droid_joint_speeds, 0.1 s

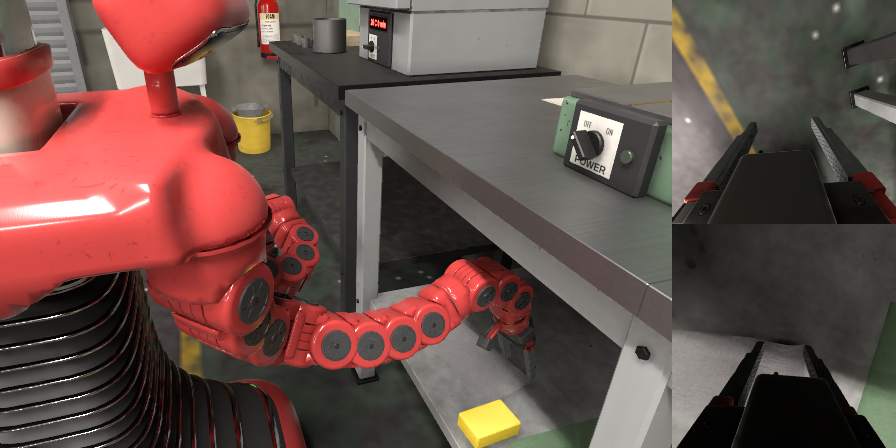R joints -44 18 24 12 27 -30 -1, 733 -33 332, 34 7 -94, 22 -98 0, 57. L joints 66 5 -33 33 -84 -39 -36, 248 468 286, 0 0 -100, 97 -26 0, 80. Torso joints 152. Camera 123 -698 1087, 25 86 -45, 96 -28 -1

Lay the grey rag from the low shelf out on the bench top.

[0.00, 0.00, -0.02, -0.03, -0.03, 0.04, -0.03, 0.28, 0.00, 0.00, 0.00, 0.00, 0.00, 0.00, 0.00, 0.00, -0.001]
